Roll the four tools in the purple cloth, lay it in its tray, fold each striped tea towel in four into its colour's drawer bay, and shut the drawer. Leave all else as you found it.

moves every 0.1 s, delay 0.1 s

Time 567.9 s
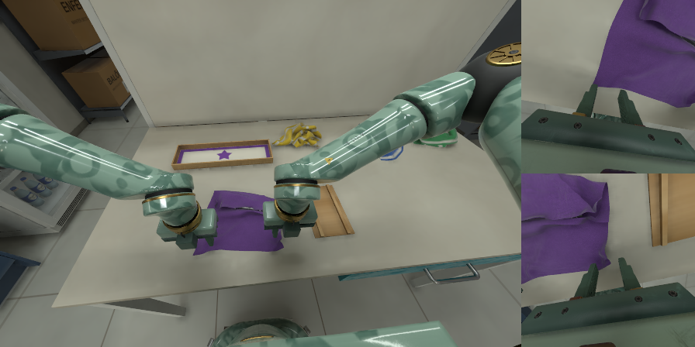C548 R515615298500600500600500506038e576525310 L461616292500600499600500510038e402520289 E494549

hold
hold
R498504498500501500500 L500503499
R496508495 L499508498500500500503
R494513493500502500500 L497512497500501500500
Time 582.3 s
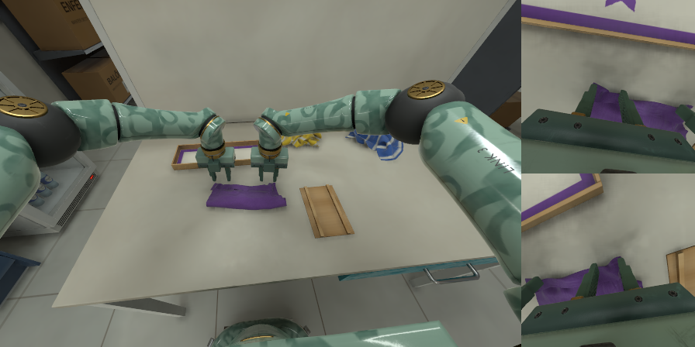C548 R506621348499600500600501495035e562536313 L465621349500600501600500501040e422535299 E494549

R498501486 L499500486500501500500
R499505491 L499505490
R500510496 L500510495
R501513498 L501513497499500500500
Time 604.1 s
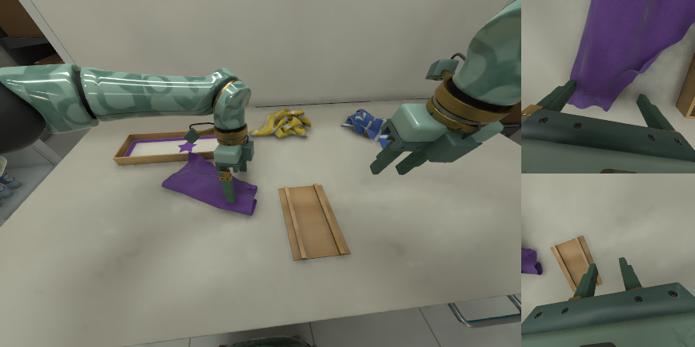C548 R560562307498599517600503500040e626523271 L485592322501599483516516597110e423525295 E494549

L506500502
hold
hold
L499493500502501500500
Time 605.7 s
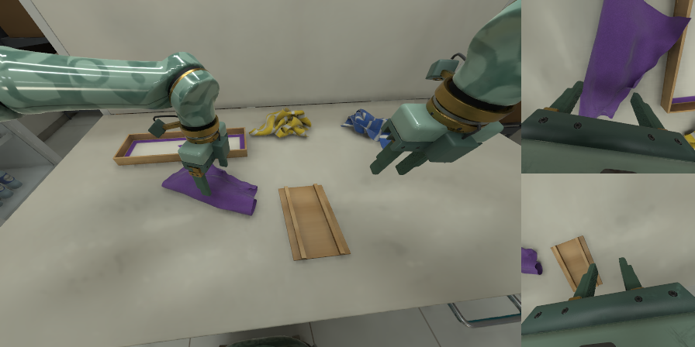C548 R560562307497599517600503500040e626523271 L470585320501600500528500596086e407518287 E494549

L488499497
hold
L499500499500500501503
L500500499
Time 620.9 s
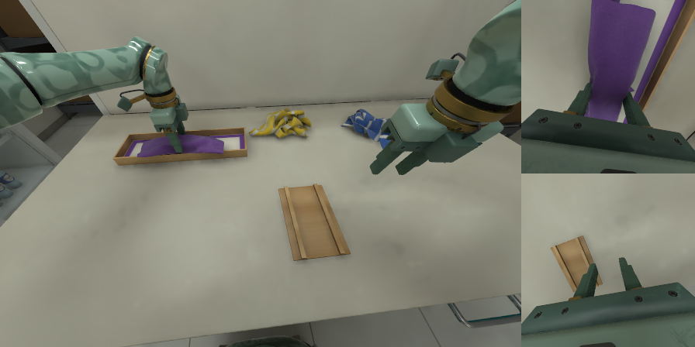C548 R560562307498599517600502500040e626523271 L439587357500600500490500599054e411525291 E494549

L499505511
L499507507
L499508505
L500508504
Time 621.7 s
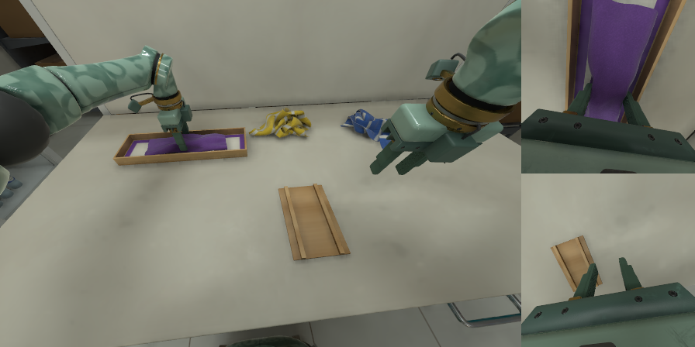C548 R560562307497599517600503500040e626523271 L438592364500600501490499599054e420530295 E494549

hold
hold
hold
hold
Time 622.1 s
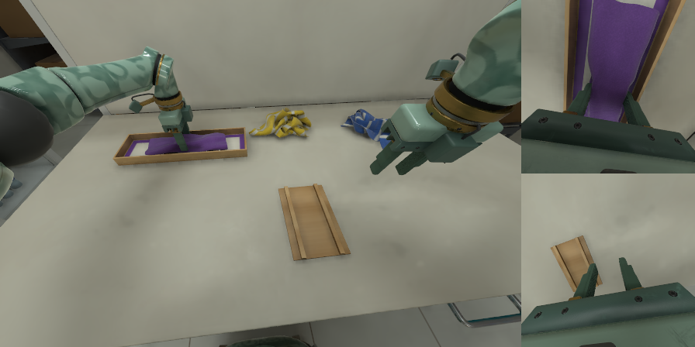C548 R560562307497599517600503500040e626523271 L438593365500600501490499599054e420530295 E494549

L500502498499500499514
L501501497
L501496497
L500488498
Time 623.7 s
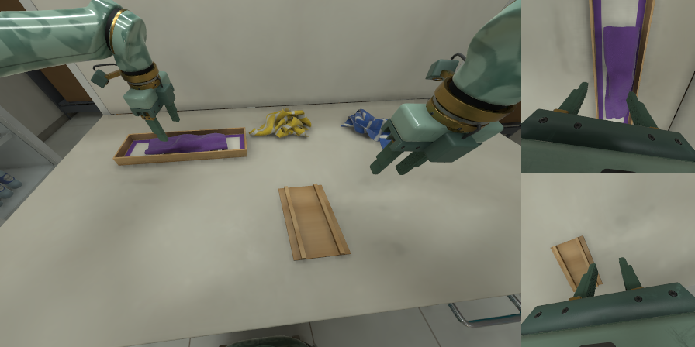C548 R560562307497599517600503500040e626523271 L437571353499599513514487598070e401514283 E494549

L499496496
hold
hold
hold
L500500500500502501503
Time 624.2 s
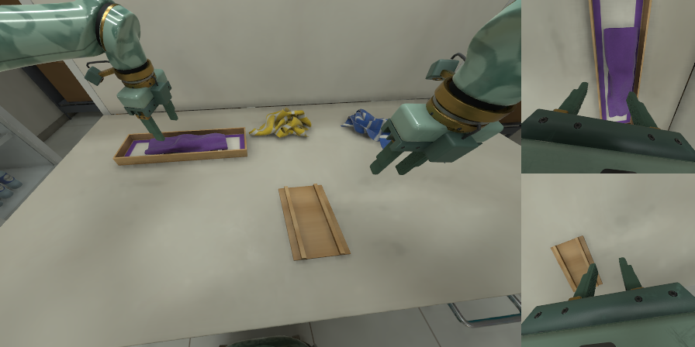C548 R560562307497599517600503500040e626523271 L436570352499599514516486598070e400514282 E494549

L500500500501505501497
L501500501502508501500
L501500501502509502500
L501501501502510502500
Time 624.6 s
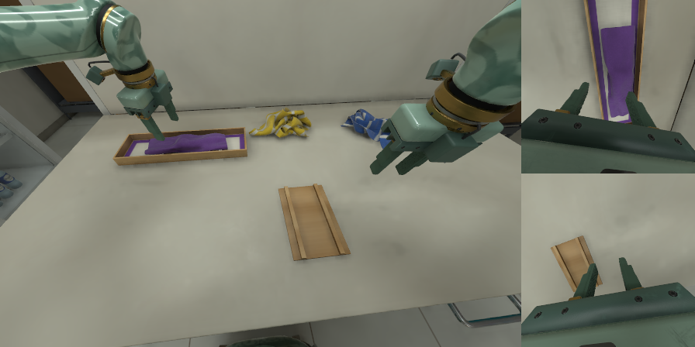C548 R560562307497599517600503500040e626523271 L436570352499599515523485596067e400514282 E494549

L501501501503512502496
L500501501503513503500
L500501502503514503497
L501502502503515504500
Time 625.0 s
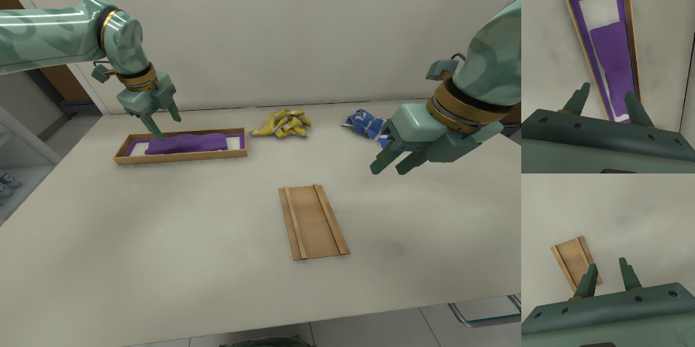C548 R560562307498599517600503500040e626523271 L437571353498598520542483589060e399514282 E494549

L501502502503516504497
L500502501504516504500
L500502502504517504497
L500502502504517505500
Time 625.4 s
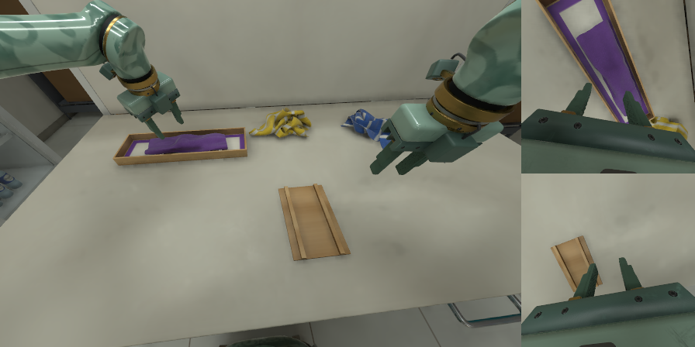C548 R560562307497599517600503500040e626523271 L437572354498597525562482576054e397514281 E494549

L501502502503517506497
L501502502503517506500
L501502501504517506497
L500502502504516505500
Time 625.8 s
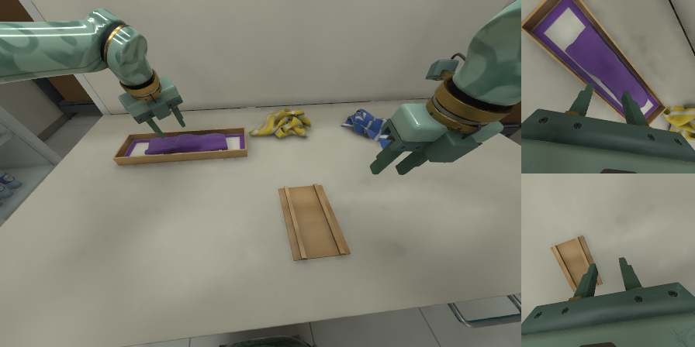C548 R560562307497599517600503500040e626523271 L437573355497595530579484559051e397514281 E494549

L500502502503516505497
L500502502503515506500
L501502501503514506500
L501501501503513506500
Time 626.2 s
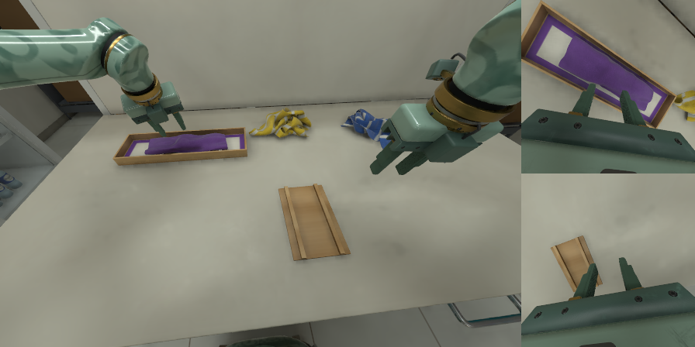C548 R560562307497599517600503500040e626523271 L437574357497593536593490535045e396514280 E494549

L500501501503512505496
L500500501502511505500
L500500501502509504500
L501500501502508504500
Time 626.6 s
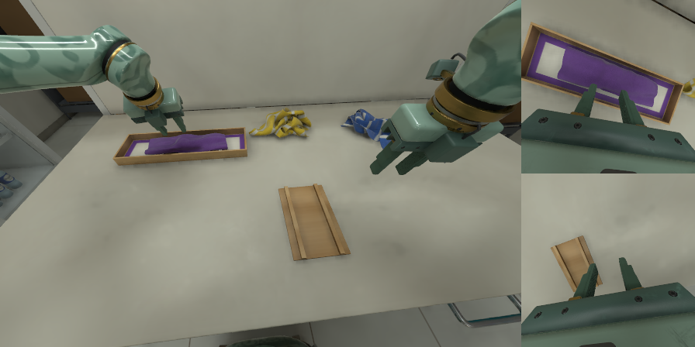C548 R560562307498599517600503500040e626523271 L438575357496592540598496519041e395514279 E494549

L500501500501506503500
L501500499501504502500
L501500499501503501500
hold
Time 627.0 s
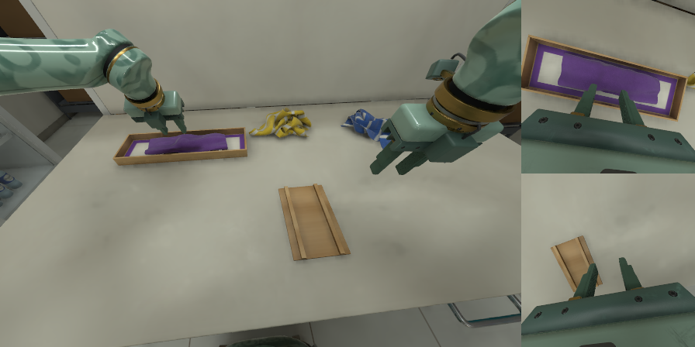C548 R560562307497599517600503500040e626523271 L438576358496591541599500511041e395514279 E494549

hold
hold
R498501507501500500500 L504497497
R496502516502499500500 L509494494500500499500
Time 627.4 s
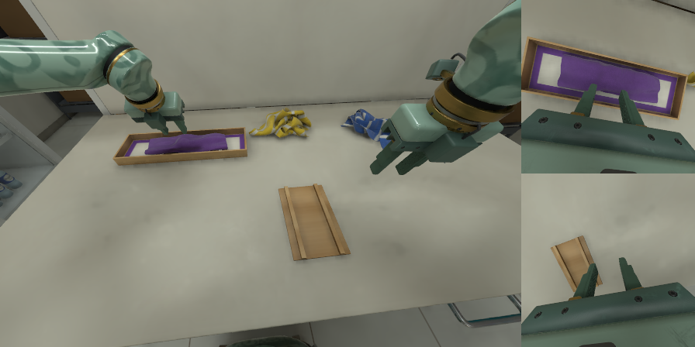C548 R559562307497598517600503500040e626523271 L438576357496591542600500510041e395514279 E494549

R494503525502499500500 L514493491500501498500
R493503531503499500500 L517492488500501497500
R491505536504498500500 L520491485500501497500
R490506541505498500500 L523489484500502496500
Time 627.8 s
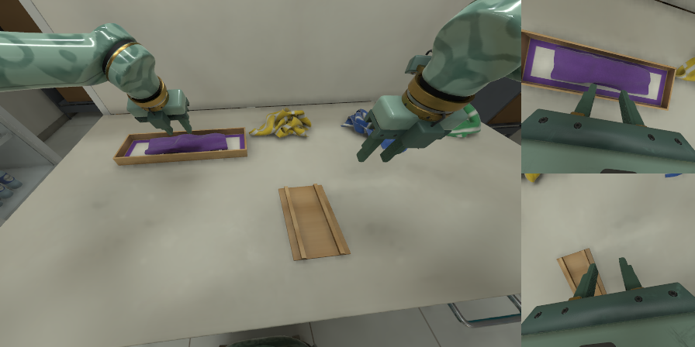C548 R556564321497598521600502502040e621523278 L445572353500591542600496508041e395512278 E494549

R489507545505498500500 L525488483500502496500
R489507547505498500500 L525487482500502496500
R488507548505498500500 L525487482500502496500
R488507549506498500500 L525488482500502496500
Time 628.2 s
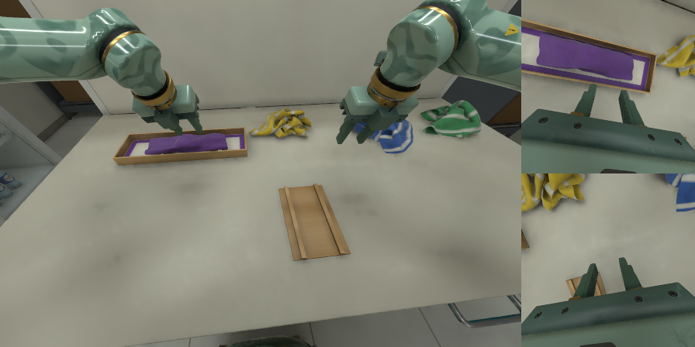C548 R552568341497596526600502505040e613524287 L456567345506590542599491506041e396509278 E494549

R488507549506498500500 L525489483501502496500
R490507548506498500500 L525489484501502496500
R490506544505498500500 L524489485500501496500
R491505539505498500500 L522490485500501496500
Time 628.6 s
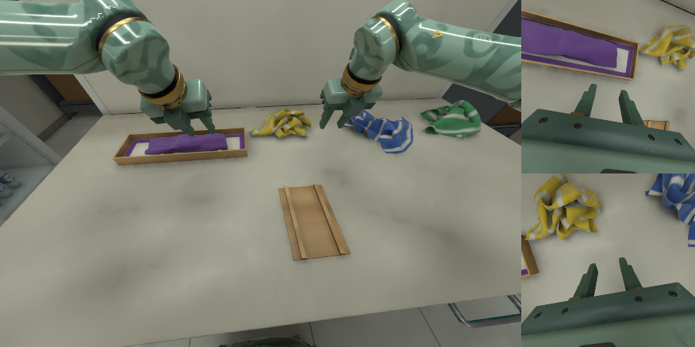C548 R548571358496595532600501507040e605525294 L465563339512589543599486503041e397508278 E494549

R491503533 L519492487500501497500
R492503527504499500500 L515493489500501498500
R495502520 L510494493500501498500
R498501512 L507495495
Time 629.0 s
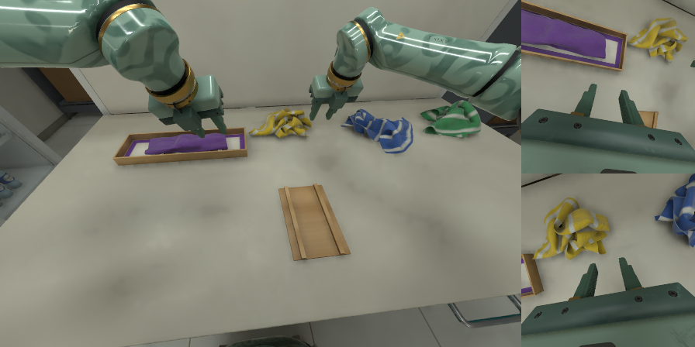C548 R544573372496593536600501509040e596527299 L473560335515589543598482502041e400506279 E494549

R499500505
R500499501501500500500
R500499500
hold
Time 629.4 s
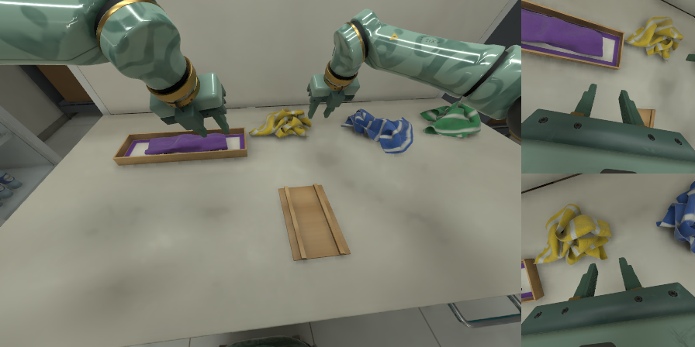C548 R544573374496593537600501510040e594527301 L474559334516589543598481502041e400506279 E494549

R499500499500500500503
R498506500500502501500
R496512500499504502495
R495519501498506502500
R494522502498507502497
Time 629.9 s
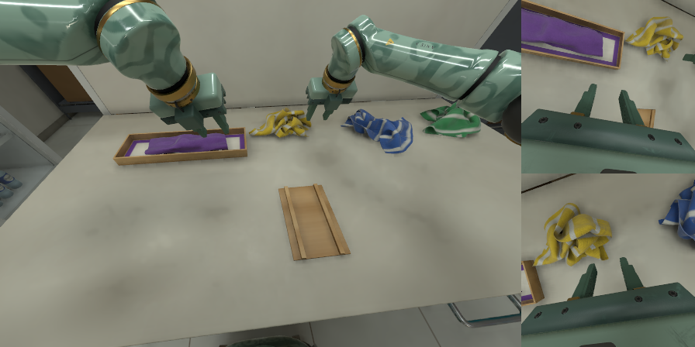C548 R543576374496593536600502507035e594529301 L474559334516589543598481502041e400506279 E494549

R494524502499506502500
R496521502500505502500
R498519503 L501499499
R499518503
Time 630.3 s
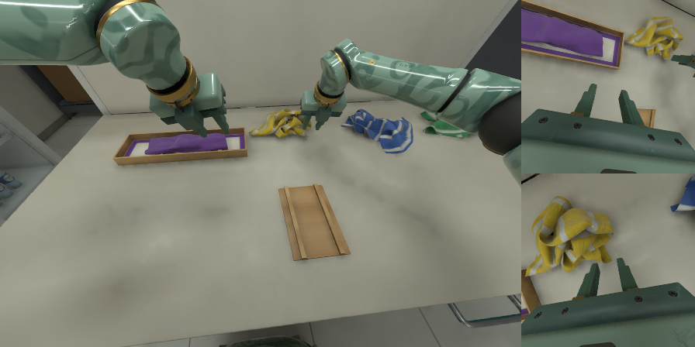C548 R541586375496594535600505498032e591534303 L474559334516589543598481502041e400506279 E494549

R499516502
R500515501500500500503
R500510501
R499507501500500500495
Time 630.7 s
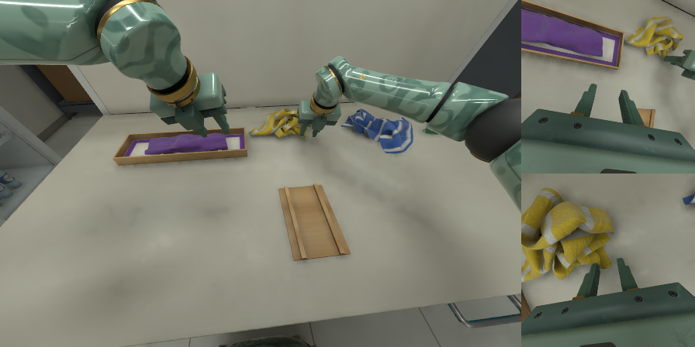C548 R540593377496594535600505497035e590538303 L474559334516589543598481502041e400506279 E494549

hold
hold
hold
R500499499500500500484
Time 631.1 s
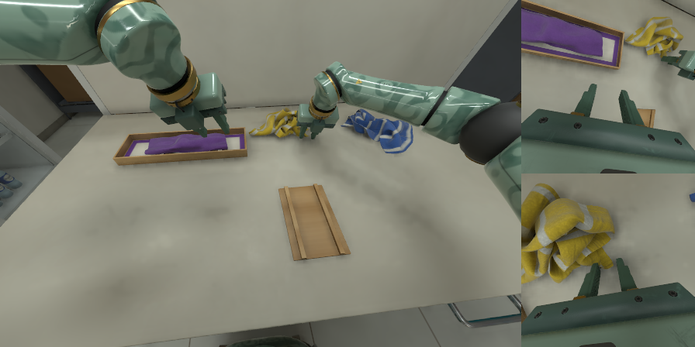C548 R540595377496594534600505497030e589539304 L474559334516589543598481502041e400506279 E494549

hold
hold
hold
R499500500500500500493
R499500500500500500493
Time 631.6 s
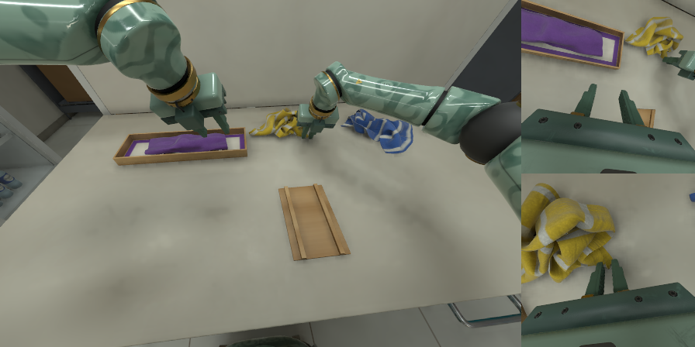C548 R540595377496594534600505497005e589539304 L474559334516589543598481502041e400506279 E494549

R500500499500500500495
R500499499
hold
hold
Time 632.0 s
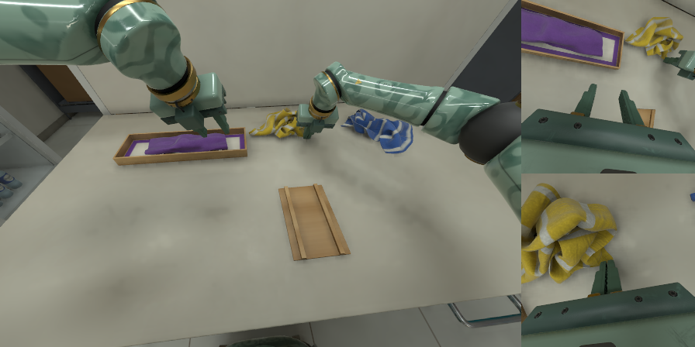C548 R540595377496594534600505497002e589539304 L474559334516589543598481502041e400506279 E494549

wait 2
R499492499501500500500 L498499498
R498483499 L495498496
R496474498502501501500 L492497494500501499500
R495469497503502501500 L491497493
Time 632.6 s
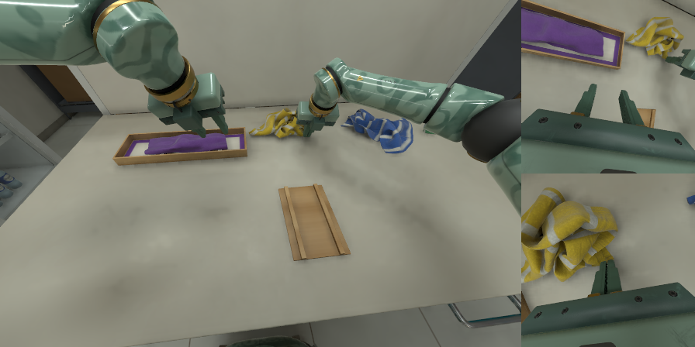C548 R539592377496594535600505497002e589537304 L473559333516589543598481502041e399506278 E494549

R494464497504502501500 L490498492
R494461496503502501500 L489497491500500499500
R493459495503502501500 L487496490
R492459495504502502500 L485496490500501499500
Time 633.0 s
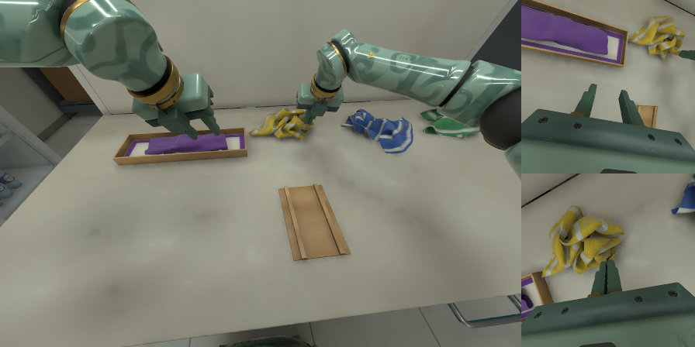C548 R537575376495591540600508494002e590528303 L468558330518588543598479501041e393506273 E494549

R492457494504501503500 L484496489500501499500
R492454494504501504500 L484496489500501498500
R490449493505501504500e499481496 L483495488
R488447494505501504500e496480496 L482496487500501499500
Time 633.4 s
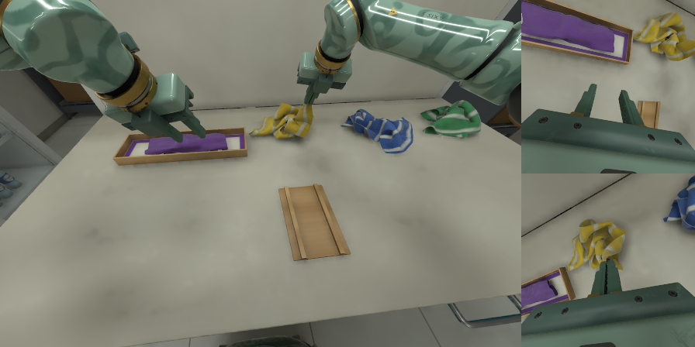C548 R533559374492589545599512493002e591522301 L462556326521588543597477500041e387508269 E494549

R488447493505501505500e495479496 L481496487500501499500
R487447492506501506500e495480496 L481496487500501499500
R487448491506501505500 L481495487500500498500e484503478
R487449491506501505500 L482494487500500498504
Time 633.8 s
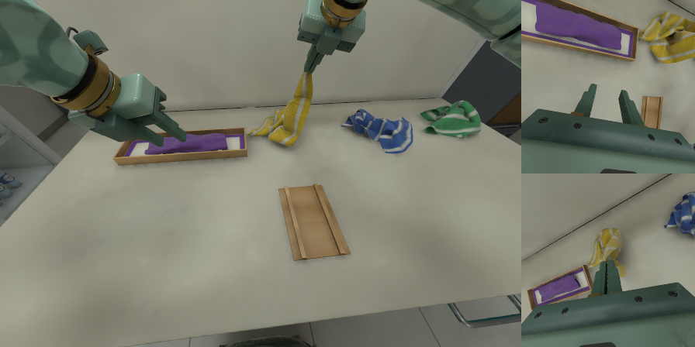C548 R528537371487584552598520493002e589513299 L454555321523587543597476498041e379510261 E494549

R487449490507500505500 L482495487500501499500
R487448489507500505500 L482496487500501499497
R485448486508500506500 L482495487
R483450483508500506500 L482495487500500499500
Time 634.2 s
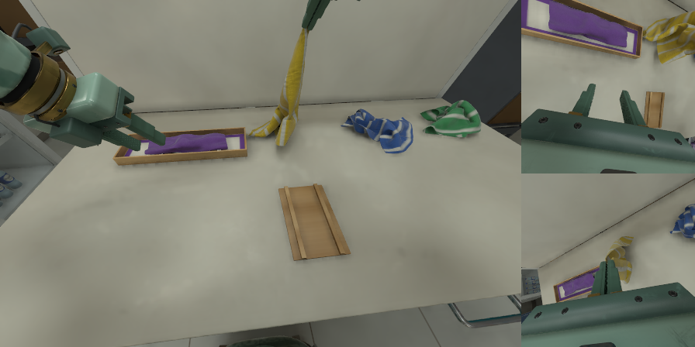C548 R523515367481578560596527495002e586504297 L447553315525587543596473497042e373512251 E494549

R483454482508499506500 L483495487500501499500
R483459483507499506500 L483495488500501498500
R482466483506499506500 L484496489
R480472482505498506500 L486497491500501499504
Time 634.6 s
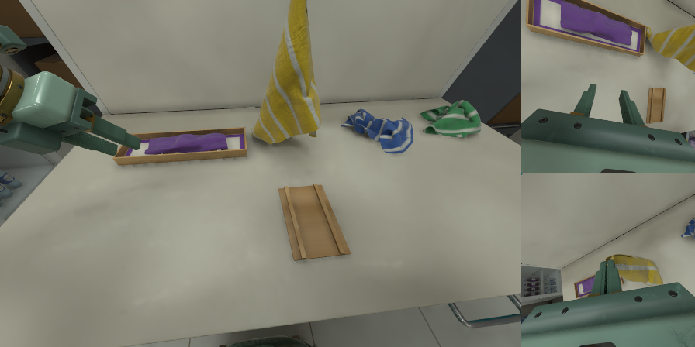C548 R516496360475569568593536499002e583496293 L439551310528586543596471496042e368517242 E494549

R476478478505498506500 L487497492
R471482475504497507500 L488497491500500499500
R466484472504497507500e488498502 L489497492500500499500
R466486472503496507500e487498502 L490498493
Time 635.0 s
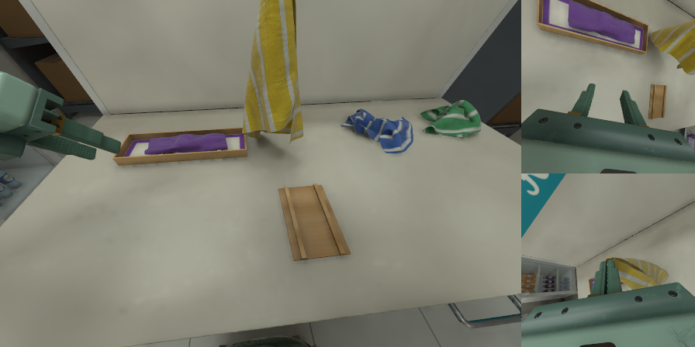C548 R505486351467561572590544504002e580492291 L433550306529585543595470495046e365521236 E494549

R467489473502496507500 L492498495
R471490475502497507500 L494498495500500500503
R478492481502497505500 L496498496
R485495488501498503500 L498499497500500499494
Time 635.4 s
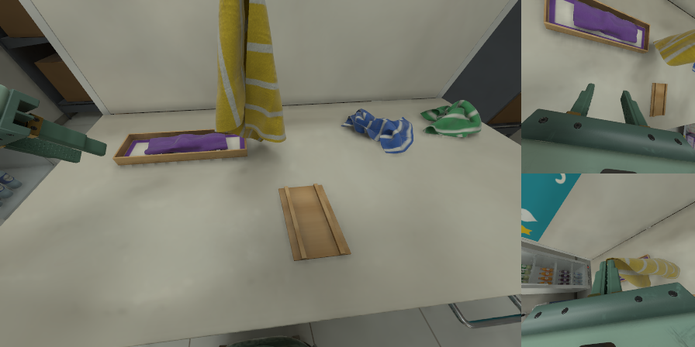C548 R491481340458555572585552510002e574490292 L430549304530585543595469495049e364523232 E494549

R493498495
L500500500
hold
hold
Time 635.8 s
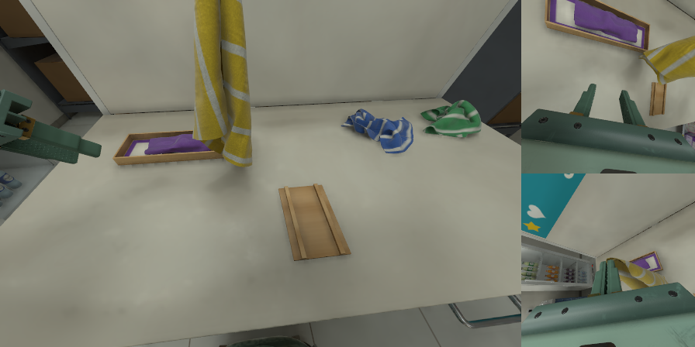C548 R487480337455553572583554512002e572490292 L429549304531585543595468495043e364524231 E494549

hold
hold
hold
hold
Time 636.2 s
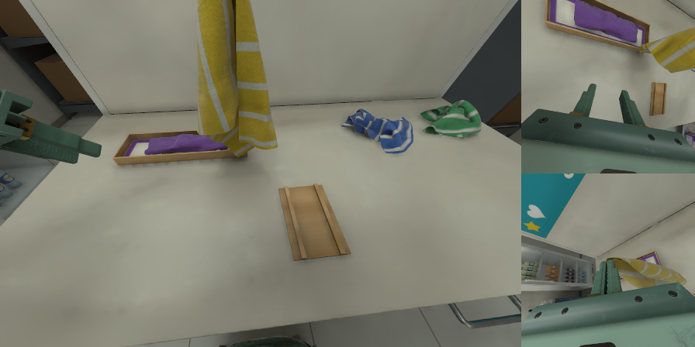C548 R487480337455553572583554512002e572490292 L429549304531585543595468495043e364524231 E494549

hold
E501492
E507468
E514438
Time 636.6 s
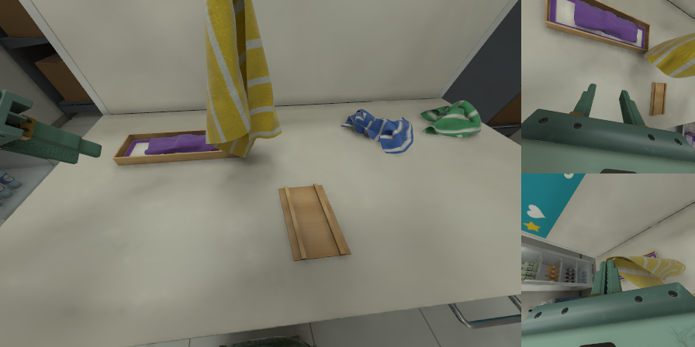C547 R488480337455553572583554512002e572490291 L429549304531585543595468495043e364524231 E495548

E519416
E520414
E515434
hold
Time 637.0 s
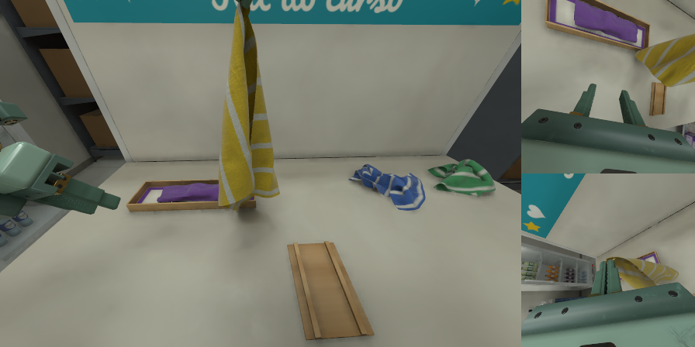C529 R495487335461553575584554505002e576497283 L435556306534585540594468488043e364531238 E499529

hold
hold
hold
hold
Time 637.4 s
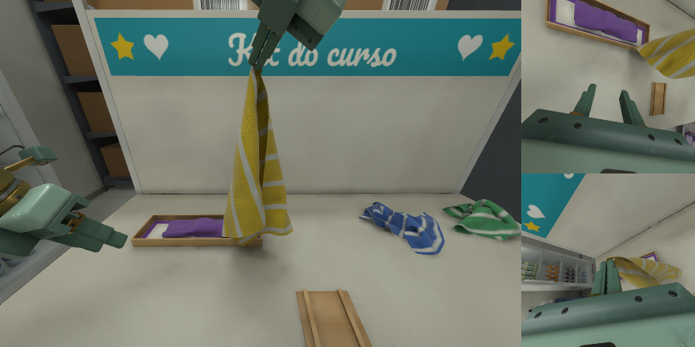C524 R498489334462553576584554504002e577499281 L436558306535585540594468486043e364533240 E500524

hold
hold
hold
hold
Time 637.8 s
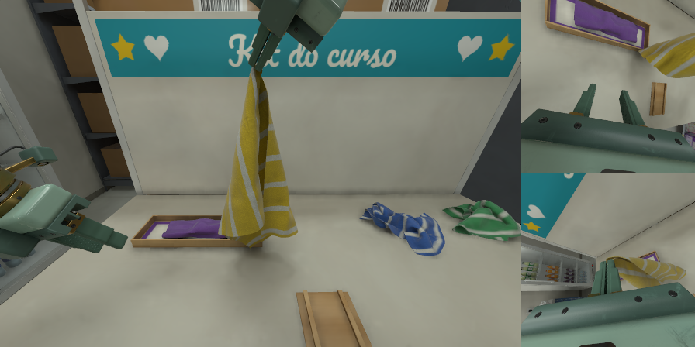C524 R498489334462553576584554504002e577499281 L436558306535585540594468486043e364533240 E500524

hold
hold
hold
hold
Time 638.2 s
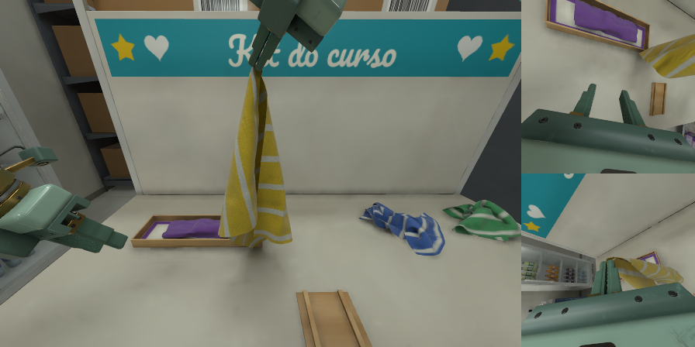C524 R498489334462553576584554504002e577499281 L436558306535585540594468486043e364533240 E500524

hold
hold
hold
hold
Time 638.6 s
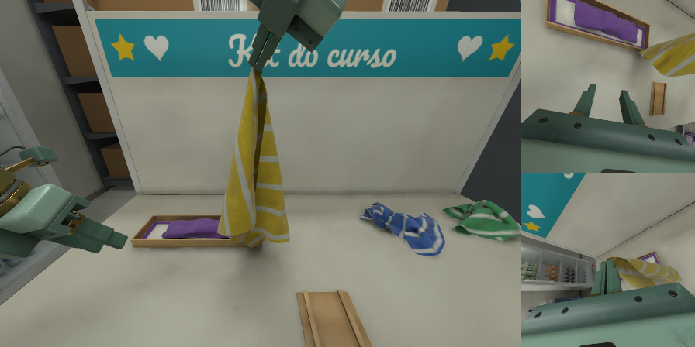C524 R498489334462553576584554504002e577499281 L436558306535585540594468486043e364533240 E500524

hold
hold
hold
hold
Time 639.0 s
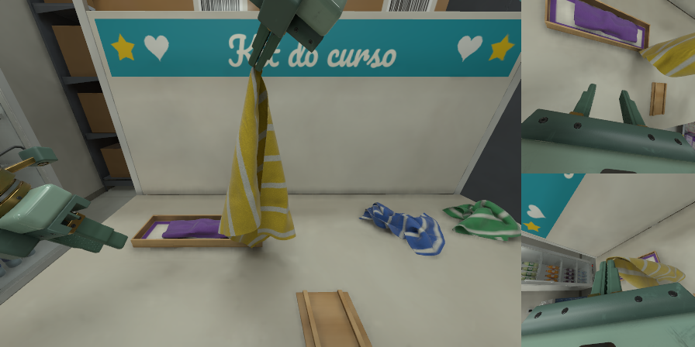C524 R498489334462553576584554504002e577499281 L436558306535585540594468486043e364533240 E500524

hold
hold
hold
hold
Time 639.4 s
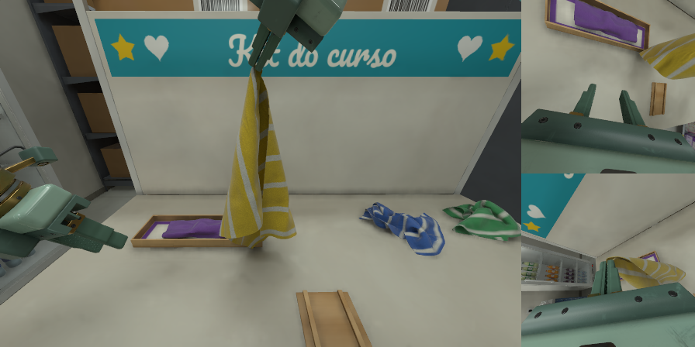C524 R498489334462553576584554504002e577499281 L436558306535585540594468486043e364533240 E500524

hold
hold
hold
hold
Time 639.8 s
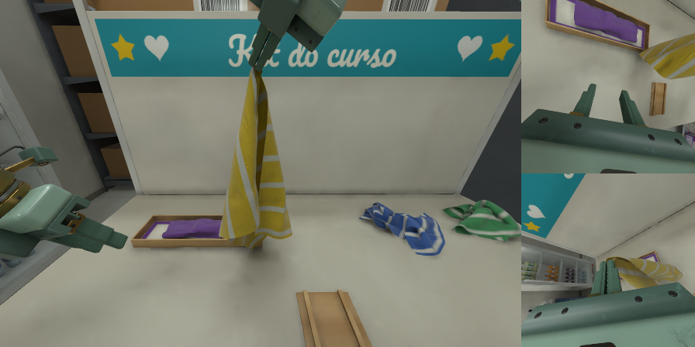C524 R498489334462553576584554504002e577499281 L436558306535585540594468486043e364533240 E500524

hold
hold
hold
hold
